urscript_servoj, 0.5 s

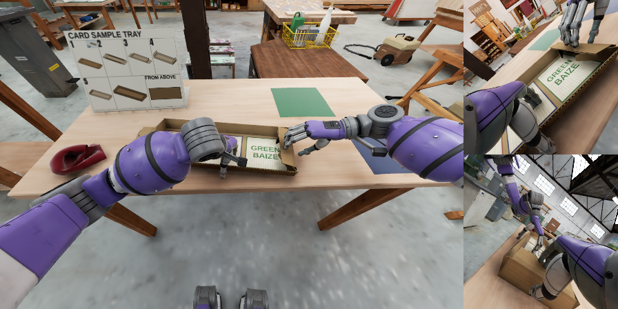R joints 81 58 -62 81 139 -65 -87, 502 -187 892, 4 48 -87, 7 87 48, 46, tips 14 16 124, 21 81 125, 4 73 123, -13 78 122. L joints 71 29 -59 122 27 -92 52, 462 27 860, -4 1 -100, -96 27 4, 80, tips 15 1 124, 21 -94 125, 4 -94 126, -13 -95 122. Torso joints 402. Base. Camera 170 3 1275, 62 3 -78, 4 -100 0
servoj([1.4112, 1.0145, -1.0859, 1.4224, 2.4278, -1.1287, -1.5211]) # right
rq_move(132) # right
set_thumb([0.014, 0.016, 0.124]) # right
set_index([0.021, 0.081, 0.125]) # right
set_middle([0.004, 0.073, 0.123]) # right
set_ring([-0.013, 0.078, 0.122]) # right
servoj([1.2440, 0.5098, -1.0224, 2.1228, 0.4687, -1.6054, 0.9053]) # left
rq_move(42) # left
set_thumb([0.015, 0.001, 0.124]) # left
set_index([0.021, -0.094, 0.125]) # left
set_middle([0.004, -0.094, 0.126]) # left
set_ring([-0.013, -0.095, 0.122]) # left
set_torso([0.402])
set_base([0.000, 0.000, 0.0000])

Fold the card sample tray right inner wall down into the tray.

servoj([1.4284, 1.0013, -1.1102, 1.4319, 2.3707, -1.1131, -1.4880]) # right
rq_move(121) # right
set_thumb([0.015, 0.015, 0.124]) # right
set_index([0.021, 0.079, 0.125]) # right
set_middle([0.003, 0.083, 0.126]) # right
set_ring([-0.013, 0.079, 0.122]) # right
servoj([1.2407, 0.5064, -1.0238, 2.0987, 0.4897, -1.6008, 0.8966]) # left
rq_move(37) # left
set_index([0.022, -0.095, 0.125]) # left
set_middle([0.004, -0.098, 0.126]) # left
set_base([0.000, 0.000, 0.0003])
